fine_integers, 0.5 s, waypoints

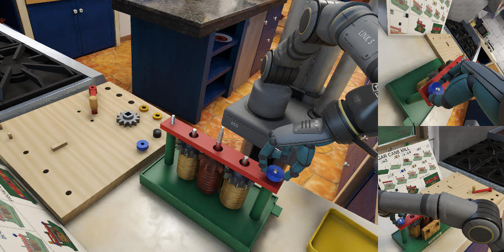R 501 205 163, -1 -1 -100, 35 -94 0, 14, tips 13 21 104, 13 57 105, 6 38 53. Base. Camera 846 267 471, -63 -48 -61, -67 74 11
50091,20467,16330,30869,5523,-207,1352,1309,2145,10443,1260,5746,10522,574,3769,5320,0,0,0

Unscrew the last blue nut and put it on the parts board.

50082,20433,16377,27791,14529,-68,0,1393,3486,10122,1462,4378,10133,575,3726,5345,21,-3,0
